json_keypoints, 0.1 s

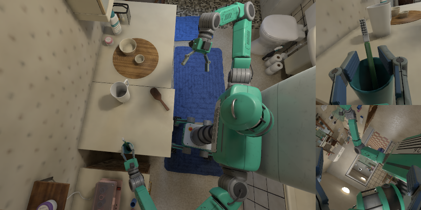R 300 -229 420, 8 87 -49, -93 -12 -34, 116. L 598 216 122, 50 -86 -6, -86 -50 0, 33. Camera 414 167 1091, 4 -25 -97, -98 -19 0
{"right": {"points": [290.6, -332.5, 479.9, 363.0, -220.7, 444.0, 236.3, -236.5, 397.0]}, "left": {"points": [537.9, 319.0, 128.8, 575.3, 202.1, 121.7, 621.2, 229.0, 121.6]}}

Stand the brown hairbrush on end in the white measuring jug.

{"right": {"points": [289.9, -332.2, 480.2, 362.4, -220.4, 444.3, 235.8, -236.3, 397.1]}, "left": {"points": [519.3, 350.9, 143.0, 556.7, 234.1, 135.9, 602.7, 260.9, 136.0]}}
